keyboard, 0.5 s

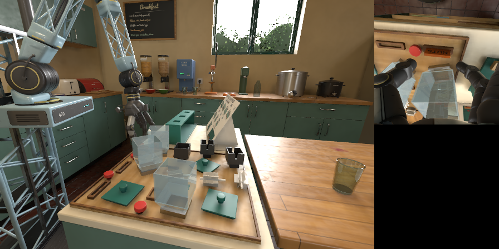R -235 294 791, 11 99 -13, 21 10 97, 85, tips 0 -55 176, 30 125 157, 0 53 178, -30 124 157. Base. Camera 394, 0 28 96, 100 -1 0

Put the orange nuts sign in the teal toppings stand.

> f9 s1
